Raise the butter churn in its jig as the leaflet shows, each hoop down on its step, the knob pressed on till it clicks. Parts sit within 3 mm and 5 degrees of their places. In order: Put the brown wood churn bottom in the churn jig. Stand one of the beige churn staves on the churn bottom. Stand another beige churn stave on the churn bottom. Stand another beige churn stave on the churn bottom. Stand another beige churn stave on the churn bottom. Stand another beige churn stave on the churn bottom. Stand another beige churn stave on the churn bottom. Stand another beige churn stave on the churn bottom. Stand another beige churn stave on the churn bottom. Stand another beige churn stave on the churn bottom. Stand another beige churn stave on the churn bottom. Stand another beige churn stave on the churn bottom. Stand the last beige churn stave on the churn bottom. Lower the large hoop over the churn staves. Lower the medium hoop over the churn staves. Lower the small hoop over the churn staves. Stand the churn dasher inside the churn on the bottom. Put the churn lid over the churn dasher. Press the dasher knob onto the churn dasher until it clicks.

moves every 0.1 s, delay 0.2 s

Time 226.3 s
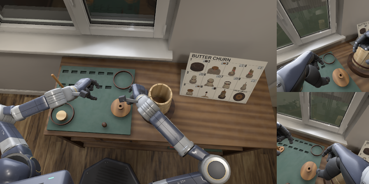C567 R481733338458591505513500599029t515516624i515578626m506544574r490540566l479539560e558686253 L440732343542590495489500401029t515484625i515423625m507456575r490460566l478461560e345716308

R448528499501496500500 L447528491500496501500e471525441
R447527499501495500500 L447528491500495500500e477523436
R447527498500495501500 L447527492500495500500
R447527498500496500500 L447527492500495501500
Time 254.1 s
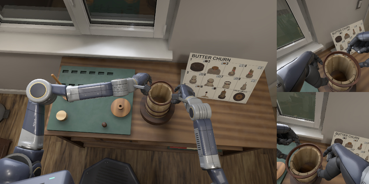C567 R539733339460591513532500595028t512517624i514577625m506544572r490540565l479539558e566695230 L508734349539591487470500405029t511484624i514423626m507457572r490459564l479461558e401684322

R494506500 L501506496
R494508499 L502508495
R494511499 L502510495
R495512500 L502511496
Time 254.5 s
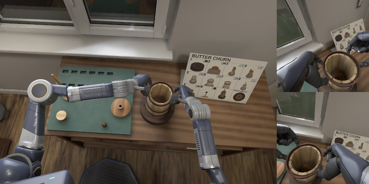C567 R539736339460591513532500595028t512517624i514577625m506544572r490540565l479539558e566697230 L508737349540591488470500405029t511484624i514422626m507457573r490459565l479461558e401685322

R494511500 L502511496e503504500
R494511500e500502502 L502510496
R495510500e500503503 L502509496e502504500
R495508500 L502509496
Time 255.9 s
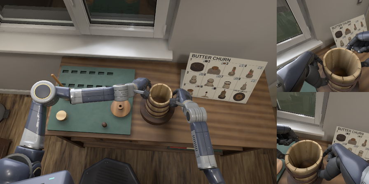C567 R539746339460591513531500595029t512517624i514578625m506544571r490540563l479540557e566702230 L508746349540591488470500405030t511484624i514422626m507457573r490459565l479461558e401690323

R504500497i501497500 L493499499
R507499496m500500501 L491499500
R508498496l500500501 L490498502
R505498496t501498500i500502500m500500504r500500502l500499503 L492498501t501501500i501499500m499500501r500500501l500500502
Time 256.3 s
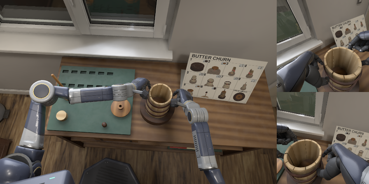C567 R540746339460591513531500595026t514518624i515575625m506544570r490540563l479540556e566702229 L507746349540591487469500405028t514483625i515424626m507457573r490459565l479461558e400690323

R502497498m500500504 L495497500
R500496499i500502500r500500502 L497496500l500500501
Rr500500502 Lm500500501
hold
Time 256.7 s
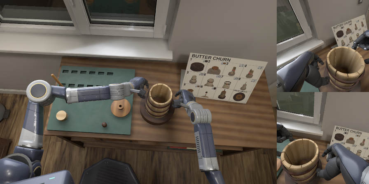C567 R543745338460591513531500595028t515517624i515577625m506543574r490540564l479539559e566703227 L504746350540591487469500405029t515484625i515423626m506457574r490459566l479461560e397690324

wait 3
R497499500 L498499499
L497499499
R497499500
hold
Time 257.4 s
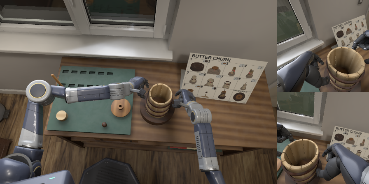C567 R542745338460591513531500595028t515517624i515577625m506544574r490540566l479539559e566703228 L504745350540591487469500405029t515484625i516423626m506457574r490459566l479461560e397689324

hold
hold
R499497499e500495502 L499497499
R499492499e500490502 L499493499e501492500
R499486499e500487502 L499487499e501486500
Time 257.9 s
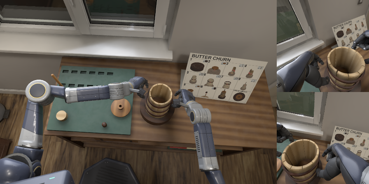C567 R542745338460591513531500595028t515517624i515577625m506544574r490540566l479539559e566703228 L504745350540591487469500405029t515484625i516423626m506457574r490459566l479461560e396689324

R498482499e500483502 L498482499e501483500
R498477499e500480502 L498477499e500481500
R499472499e500477502 L498472499e500478500
R499472499e500477502 L499472499e501477500
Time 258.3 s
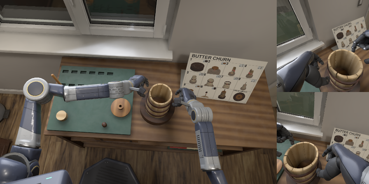C567 R542740338460591513531500595028t515517624i515577625m506544574r490540566l479539559e566697228 L504740350540591487469500405029t515484625i516423626m506457574r490459566l479461560e396684324

R499476499e500478502 L499476499e501478500
R498477499e500478502 L499477499e501479500
R498477499e500479502 L498478499e501479500
R498479499e500480502 L498480499e501480500
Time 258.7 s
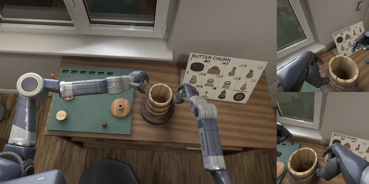C567 R542728338460591513531500595028t515517624i515577625m506544574r490540566l479539559e566686228 L504729350540591487469500405029t515484625i516423626m506457574r490459566l479461560e396673323

R498479499e500481502 L498480499e501481500
R499480499e500482502 L499480499e501483500
R499481499e500483502 L499480499e501484500
R499483499e500484502 L499483499e501485500
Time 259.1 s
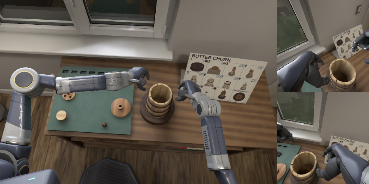C567 R542719338460591513531500595028t515517624i515577625m506544574r490540566l479539559e566677228 L504720350540591487469500405029t515484625i516423626m506457574r490459566l479461560e396664323

R498483499e500484502 L498484499e501485500
R498485499e500485502 L498485499e501486500
R498486499e500487503 L498486499e501487501
R499481499e500483503 L499481499e501483500
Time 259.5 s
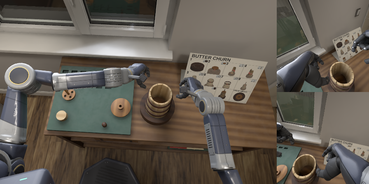C567 R542712338460591513531500595028t515517624i515577625m506544574r490540566l479539559e566670228 L504712350540591487469500405029t515484625i516423626m506457574r490459566l479461560e396657323

R499481500e500483503 L499481499e501483500
R498482499e500484503 L498482499e501484500
R498483499e500485502 L498483499e501485500
R498484499e500485502 L499485499e501486500
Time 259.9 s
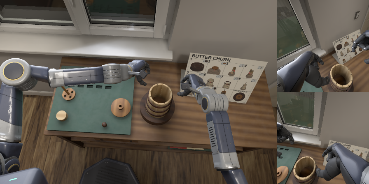C567 R542705338460591513531500595028t515517624i515577625m506544574r490540566l479539559e566662228 L504705350540591487469500405029t515484625i516423626m506457574r490459566l479461560e396649323

R499485499e500486502 L499486499e501487501
R499487499e500486502 L498487499e501486501
R499492499e499491503 L498492499e500490500
hold
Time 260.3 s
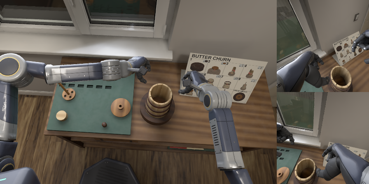C567 R542698338460591513531500595028t515517624i515577625m506544574r490540566l479539559e566656228 L504698350540591487469500405029t515484625i516423626m506457574r490459566l479461560e396643323

R498499499
hold
hold
hold
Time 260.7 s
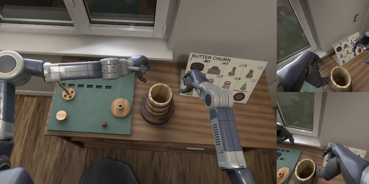C567 R542696338460591513531500595028t515517624i515577625m506544574r490540566l479539559e566653228 L504697350540591487469500405029t515484625i516423626m506457574r490459566l479461560e396640324

R499504486499495496500 L486500500501499501500
R500510472498489493500 L472501503501498502500
R502515459498485490500e500507472 L458502505501498504500e471495500
R502517450499482487500e498507465 L449503504501497505500e464490497
R502519445499480486500e496509460 L443504504501497505500e460490495
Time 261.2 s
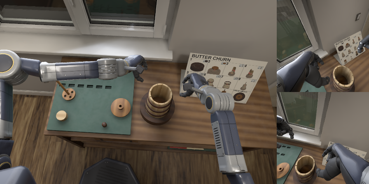C567 R543699332464593509523500597028t515517624i515577625m506544574r490540566l479539559e566654224 L498697351539592488471500404029t515484625i516423626m506457574r490459566l479461560e392639324

R503519444499479486500e492510459 L442504505502497506500e461493493
R503519445501479487500e489511457 L442505506502497506500e462493491
R502519448501480487500 L443507507501497506500e463493488
R502516456502483489500 L443508507501496506500e464494486
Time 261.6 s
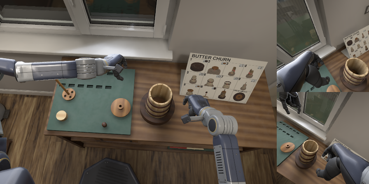C567 R545707309482598500495499600028t515517624i515577625m506544574r490540566l479539559e564658206 L475699354532594492475501403029t515484625i516423626m506457574r490459566l479461560e375635322

R502512466502487491500 L442509507501496506500e465494484
R501506480501493495500 L441510507501497506500e463500482
L442511507501497506500e464511482
L443511507501496506500
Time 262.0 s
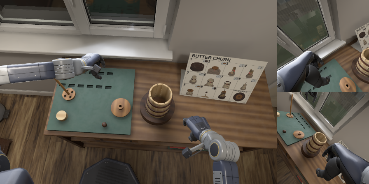C567 R547715289500600501469499595028t515517624i515577625m506544574r490540566l479539559e556663187 L447703358523597496481501402029t515484625i516423626m506457574r490459566l479461560e354632313

L443511507500496507500e467509478
L443511506500497507500e469514477
L444510506501497506500e471508475
L443510506501496506500e477500476
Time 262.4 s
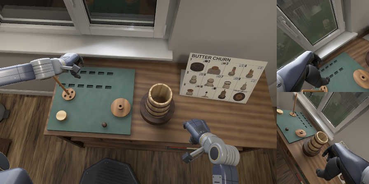C567 R547715289500600501468499595028t515517624i515577625m506544574r490540566l479539559e556663187 L425708361515599498486500401029t515484625i516423626m506457574r490459566l479461560e342636306

L444511506501496506500e482496478
L447511507501497506500
L451512506500497505500
L467515504500498503500
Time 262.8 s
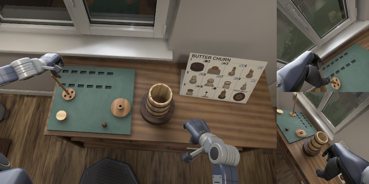C567 R547715289500600501468499595028t515517624i515577625m506544574r490540566l479539559e556663187 L400713364506600500491500400029t515484625i516423626m506457574r490459566l479461560e331638295

L484516501500499502500
L494510499
R500500499 L499503499e501500502
Le502496502
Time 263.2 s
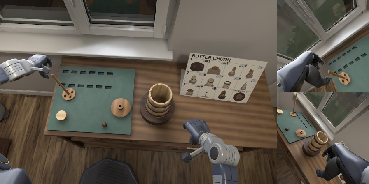C567 R547715289500600501468499595028t515517624i515577625m506544574r490540566l479539559e556663187 L385719366501600500494500400029t515484625i516423626m506457574r490459566l479461560e327640290

hold
hold
hold
hold
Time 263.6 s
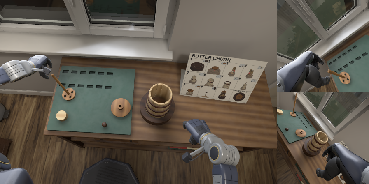C567 R547715289500600501468499595028t515517624i515577625m506544574r490540566l479539559e556663187 L385720366500600500494500400029t515484625i516423626m506457574r490459566l479461560e327640290

hold
hold
R500500498
R501500498
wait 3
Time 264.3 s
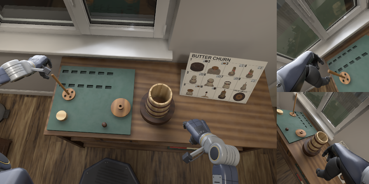C567 R548715289500600501468499595028t515517624i515577625m506544574r490540566l479539559e556663187 L385720366500600500494500400029t515484625i516423626m506457574r490459566l479461560e328640290

Lt500501500i500498500
Lt500507501i501491501m500499511
Lt500517501i504484501m499485535
Lt500524499i507477499m499463547
Lt500522497i506480497m500442538
Li505487497m501455517
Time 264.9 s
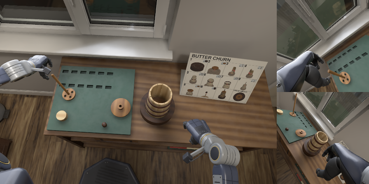C567 R548715289500600501468499595028t515517624i515577625m506544574r490540566l479539559e556663187 L385720366500600500494500400041t515491626i517414627m506456587r490459566l479461560e328640290

Lm501473502
Lm501488500
hold
Lt500496501i500503501m500503500
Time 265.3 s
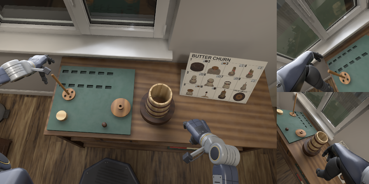C567 R548715289500600501468499595028t515517624i515577625m506544574r490540566l479539559e556663187 L385720366500600500494500400096t515512623i524394624m506401625r490459566l479461560e328640290

Lt500484502i500515502m500512500
Lt500483502i500516502
Lt500486500i500513500m500512500
Lt500490500i500509500m500512500
